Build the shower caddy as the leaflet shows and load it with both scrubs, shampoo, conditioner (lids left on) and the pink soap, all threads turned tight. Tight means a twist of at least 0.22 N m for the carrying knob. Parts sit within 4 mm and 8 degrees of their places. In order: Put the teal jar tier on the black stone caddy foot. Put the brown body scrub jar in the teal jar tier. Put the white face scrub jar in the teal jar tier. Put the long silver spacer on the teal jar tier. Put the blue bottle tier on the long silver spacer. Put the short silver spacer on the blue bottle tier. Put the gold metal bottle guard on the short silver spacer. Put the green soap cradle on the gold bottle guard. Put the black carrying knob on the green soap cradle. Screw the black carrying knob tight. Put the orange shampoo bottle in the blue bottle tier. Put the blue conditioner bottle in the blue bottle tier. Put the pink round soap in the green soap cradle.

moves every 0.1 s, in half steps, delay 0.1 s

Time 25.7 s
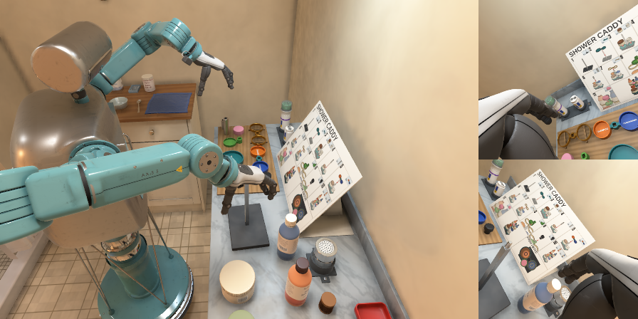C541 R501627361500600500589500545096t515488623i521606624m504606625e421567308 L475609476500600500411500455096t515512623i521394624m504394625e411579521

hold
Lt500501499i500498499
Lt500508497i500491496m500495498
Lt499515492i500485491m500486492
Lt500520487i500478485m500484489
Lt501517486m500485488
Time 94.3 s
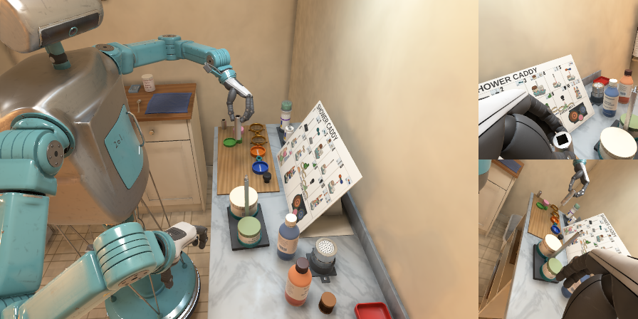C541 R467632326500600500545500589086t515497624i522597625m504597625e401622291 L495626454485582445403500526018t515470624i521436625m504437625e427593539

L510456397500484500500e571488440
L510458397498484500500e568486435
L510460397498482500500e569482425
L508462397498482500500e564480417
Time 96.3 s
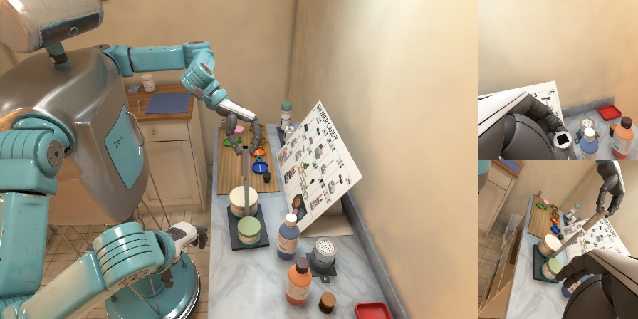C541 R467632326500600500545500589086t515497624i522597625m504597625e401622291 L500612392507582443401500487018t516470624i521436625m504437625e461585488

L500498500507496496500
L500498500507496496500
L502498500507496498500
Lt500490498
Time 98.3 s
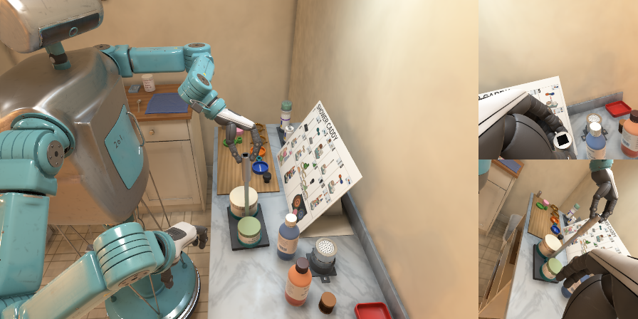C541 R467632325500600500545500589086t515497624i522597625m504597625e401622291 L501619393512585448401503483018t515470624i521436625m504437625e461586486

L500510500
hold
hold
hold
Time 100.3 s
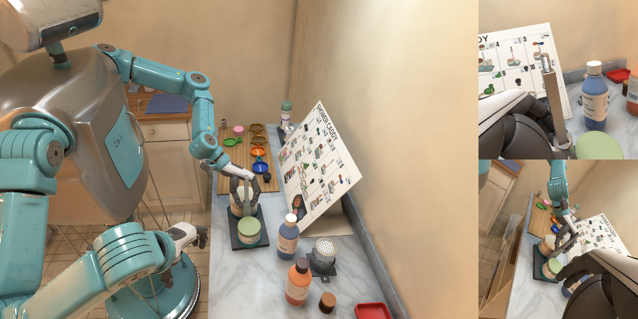C541 R467632326500600500545500589086t515497624i522597625m504597625e401622291 L501665392512585449401503483018t515470624i521436625m504437625e456612483

Lt500501500i500499500m500499500
Lt500502500i500498500m500498500
Lt500502500i500498500m500497500
Lt500506500i500494500m500493500
Lt500506500i500493500m500493500
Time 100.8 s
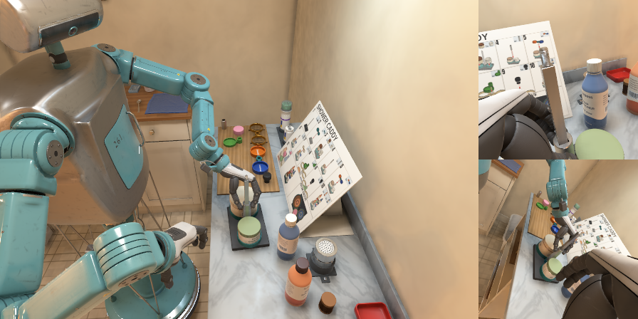C541 R467632325500600500545500589086t515497624i522597625m504597625e401622291 L501666392512585449401503483024t515473625i521433625m504434625e456613483

Li500495500
hold
Lm500499500
hold
hold
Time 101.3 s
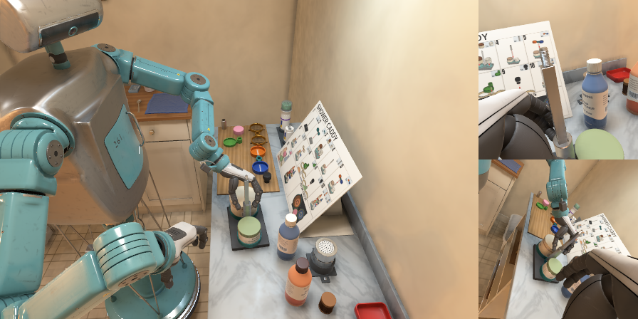C541 R467632325500600500545500589086t515497624i522597625m504597625e401622291 L501666392512585449401503483036t515479625i521427625m504427625e456613483

hold
L500476500502500500500
L500452508506502501500
L496450538510502502500e512456534
L494466573516502504500t500502500i500498500m500498500e506454557
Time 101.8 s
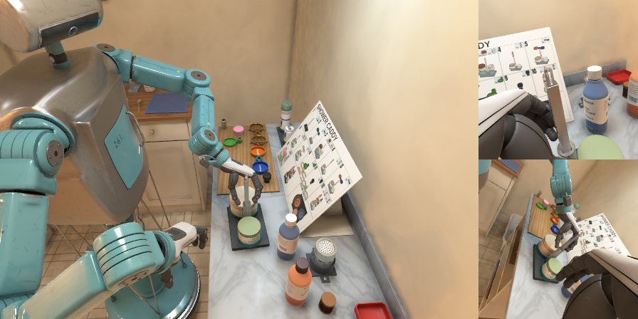C541 R467632325500600500545500589086t515497624i522597625m504597625e401622291 L501660394511586451401503484036t515479625i521427625m504427625e457610484

L494486596517504504500t500508500i500492500m500492500e496462573
L496498604517504504500t500513500i500487500m500487500e488470578
L500506605517504504500t500517500i500484500m500484500e482474578
L506508605517504504500t500517500i500484500m500484500e479474573
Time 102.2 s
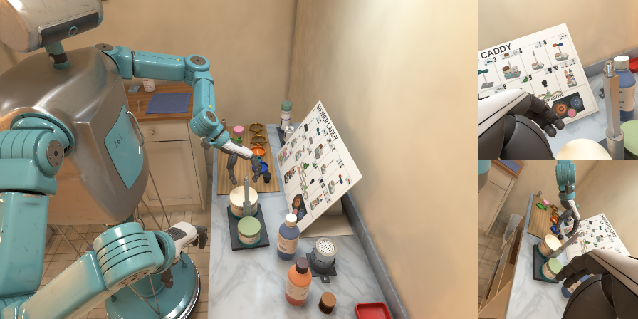C541 R467632326500600500545500589086t515497624i522597625m504597625e401622291 L499658414508592461401502486055t515488625i521417626m504418625e456602498

L515510603516504502500e474478570
L519512602514502502500e474476561
L526514601514502503500
L530516601514502503500
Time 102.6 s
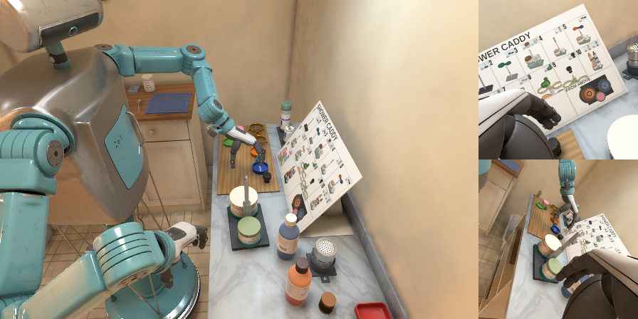C541 R467632326500600500545500589086t515497624i522597625m504597625e401622291 L502660436505596471401502489083t515502625i521404626m504405625e451597512

L533518599514502503500
L531520599512502501500
L528522600512502501500e474486537
L524526599512502501500e475486533
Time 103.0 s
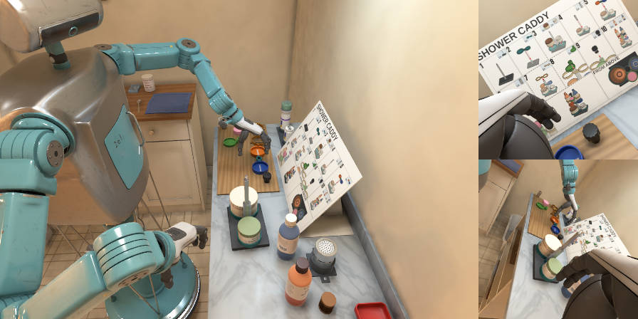C541 R467632325500600500545500589086t515497624i522597625m504597625e401622291 L509664457503598480400501491083t515503625i521404626m504404625e445595522

L522526599514502502500
L518530598514502502500
L516538593516504502500
L512546582516504502500
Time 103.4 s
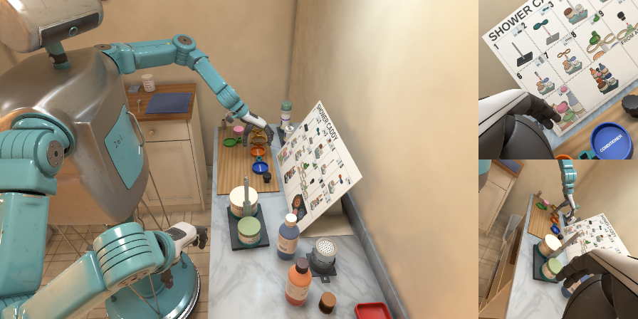C541 R467632325500600500545500589086t515497624i522597625m504597625e401622291 L513670478502599489400501493083t515503625i521404626m504404625e440593528

L507550553516502502500e503512495
L503548521512502501500
L501532502508502500500
hold
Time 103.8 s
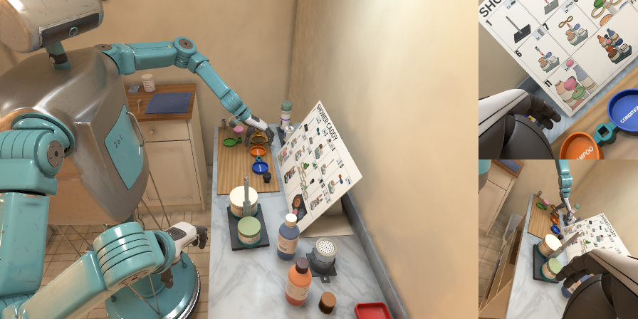C541 R467632325500600500545500589086t515497624i522597625m504597625e401622291 L514680488500600499400500495083t515503625i521404626m504404625e440596528

hold
hold
L500520500
L500540500t500499500i500502500m500503500
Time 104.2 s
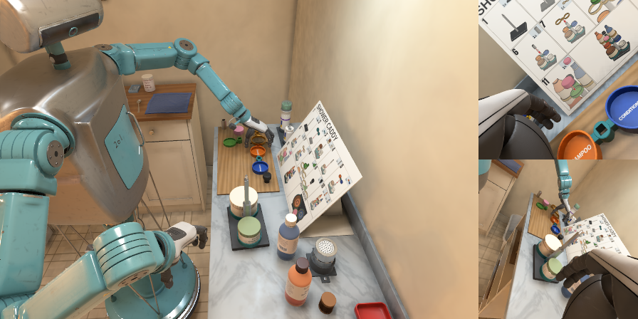C541 R467632326500600500545500589086t515497624i522597625m504597625e401622291 L514681488501600500400501495083t515503625i521404626m504404625e441596527

L498544500t500497500i500504500m500505500
L500534500500498500500t500497500i500504500
L500520500t500497500i500503500
Lt500501500i499500500
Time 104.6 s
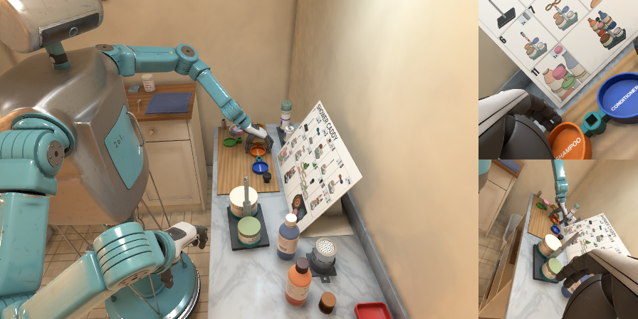C541 R467632325500600500545500589086t515497624i522597625m504597625e401622291 L514689488500600500400500494075t515499625i521408626m504409625e441602525

Lt500493501i500505501m500503500
Lt500500499i500502500m500502500
Lt500498500i500503500m500505500
Lt500499499i500502499m500505500
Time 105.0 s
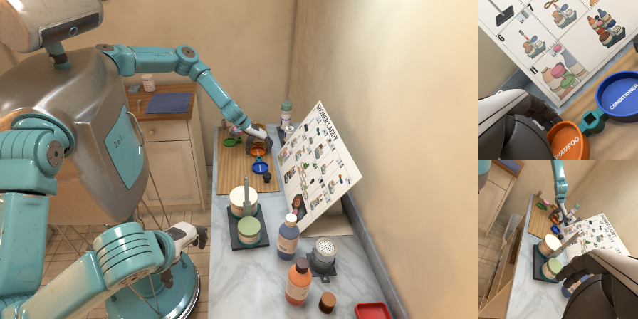C541 R467632326500600500545500589086t515497624i522597625m504597625e401622291 L514689488500600500400500494070t515497625i521411626m504411625e441602525

Lt500496500i500503500m500505500
Li500504500m500505500
Lt500496500i500505500m500505500
Lt500501500m501500500
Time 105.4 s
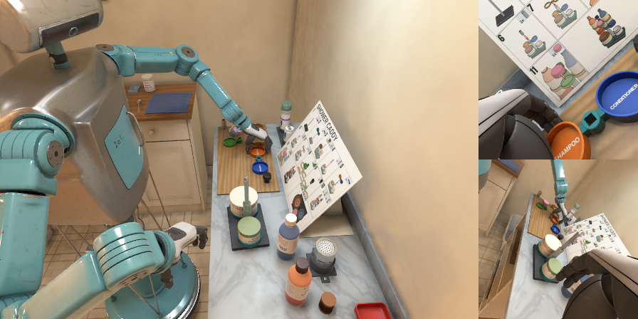C541 R467632325500600500545500589086t515497624i522597625m504597625e401622291 L514689488500600500400500494063t515494625i521416626m504417626e441602525

Li500504500m500499500
Lt500493500m500503499
Lt501480499i500510499m500507499
Lt501469496i499516498m500510498
Lt501470496i499518497m500510498
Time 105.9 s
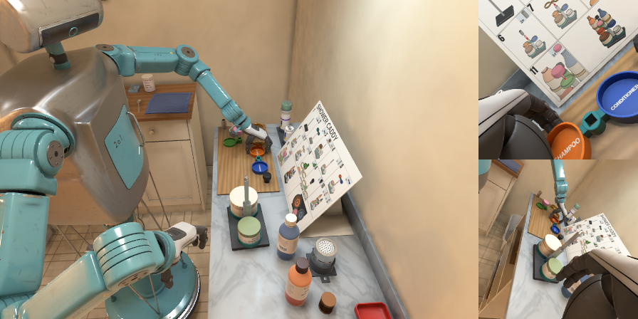C541 R467632325500600500545500589086t515497624i522597625m504597625e401622291 L514689488500600500400500494061t515493625i521418626m504418625e441602525

Lt502469495i499520497m500513498
hold
hold
L500476500
L499450496e499466512
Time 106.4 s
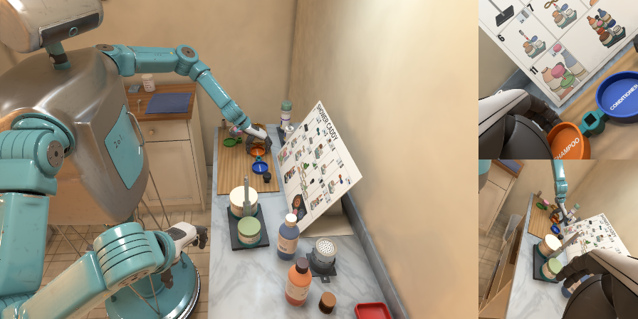C541 R467632326500600500545500589086t515497624i522597625m504597625e401622291 L514689488500600500400500494059t516492625i521418625m503418625e441601525

L495428478498500501500e501458511
L490420456498498501500e505458505
L488424435e512466495
L485432422498498500500e519474484
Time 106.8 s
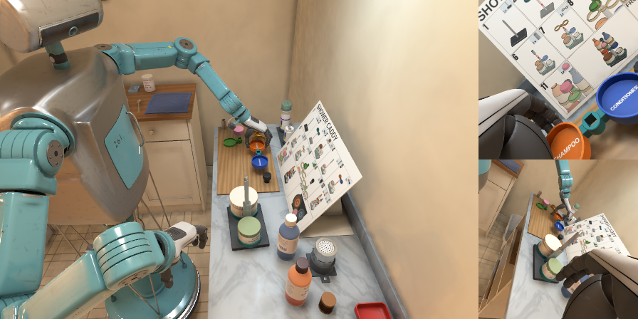C541 R467632326500600500545500589086t515497624i522597625m504597625e401622291 L513674482500600499400500494058t516492625i521418625m503418625e442593527

L484436416e525474475
L484432416e529472468
L488428418e530468464
L489426423498498501500e528466464
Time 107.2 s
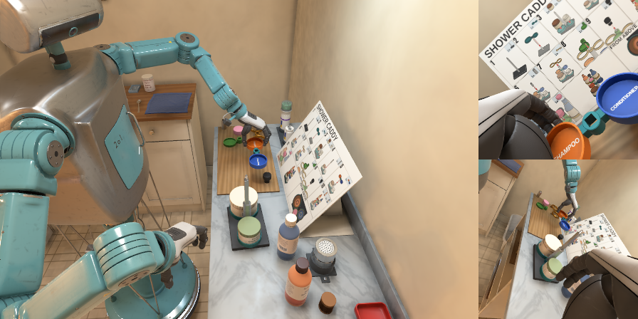C541 R467632326500600500545500589086t515497624i521597625m504597625e401622291 L510662467500600498400500493058t516492625i521418625m503418625e446589523

L492422428e526464461
L493420430498498500500e525462459
L495418429498498500500e523460456
L494422428498498500500e523460452
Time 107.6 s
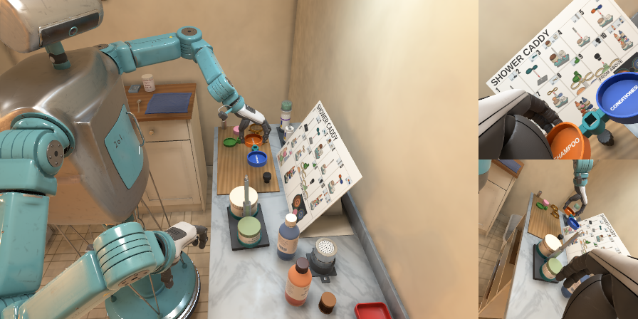C541 R467632326500600500545500589086t515497624i522597625m504597625e401622291 L508644449501600497400500491058t516492625i521418625m503418625e453579512

L491426423498498500500
L486434416498498500500t501470495
L481444411498498500500
L481452406498498500500e522470423
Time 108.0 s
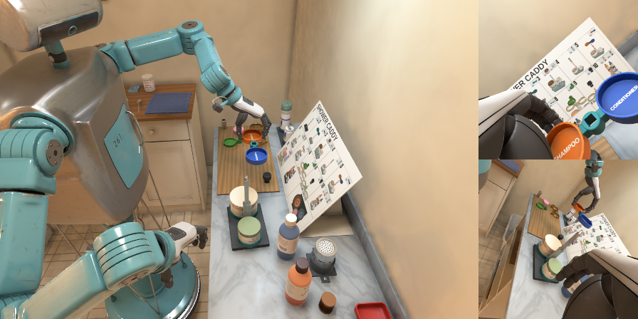C541 R467632326500600500545500589086t515497624i522597625m504597625e401622291 L506630435501600496400500490058t516492624i521419625m503418625e456574503

L477460403496498501500
L475470403
L477490412498498500500
L480514425499498498500
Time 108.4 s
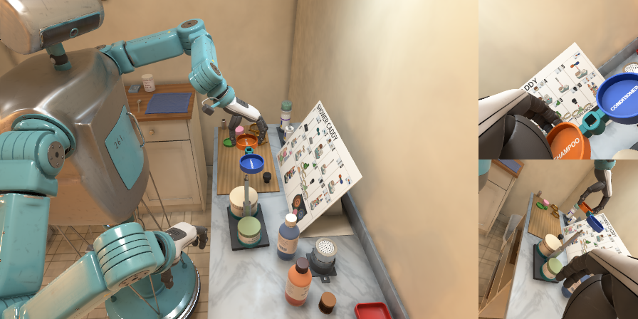C541 R467632325500600500545500589086t515497624i522597625m504597625e401622291 L502622415500600494401500489058t516492624i521419625m503418625e460569487

L489530456498498500500
L496536484
L500526500e501506496
Le500500500
